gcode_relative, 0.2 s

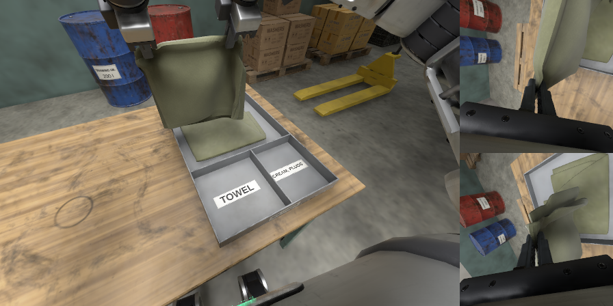R 589 -169 329, 60 4 -80, -79 -5 -61, 7. L 575 27 331, 60 5 -80, -80 -4 -60, 6. Base. Head -17 49. Camera 115 -23 467, 63 -20 -75, -30 -95 0

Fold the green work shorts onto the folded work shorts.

T1 G91 G1 X0.0 Y0.0 Z0.0 A0.0 B0.0 C0.0 S6.8
T2 G91 G1 X0.0 Y0.0 Z0.0 A0.0 B0.0 C0.0 S6.9
